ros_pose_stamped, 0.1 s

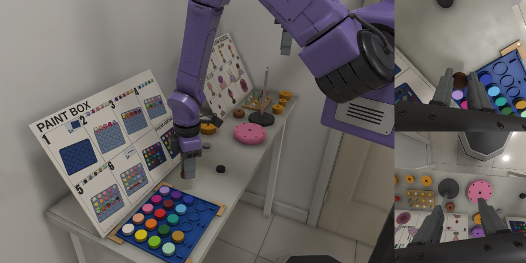R 385 -127 1089, 0 0 -100, -50 87 0, 60. L 387 333 843, 1 0 -100, -87 50 -1, 27. Base. Camera -70 778 1335, 60 -63 -50, -73 -69 0
right_pose: {position: {x: 0.3845, y: -0.1271, z: 1.0889}, orientation: {x: -0.258, y: 0.966, z: 0.002, w: 0.001}}
right_gripper: {position: 0.0597}
left_pose: {position: {x: 0.3875, y: 0.3327, z: 0.8427}, orientation: {x: -0.500, y: 0.866, z: -0.004, w: 0.002}}
left_gripper: {position: 0.0266}
base: {forward: 0.0000, left: 0.0000, turn_left: 0.000}

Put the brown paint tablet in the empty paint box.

right_pose: {position: {x: 0.3844, y: -0.1271, z: 1.0889}, orientation: {x: -0.258, y: 0.966, z: 0.002, w: 0.001}}
left_pose: {position: {x: 0.3494, y: 0.3732, z: 0.8418}, orientation: {x: -0.500, y: 0.866, z: -0.001, w: 0.000}}
left_gripper: {position: 0.0220}
base: {forward: 0.0000, left: -0.0001, turn_left: 0.000}
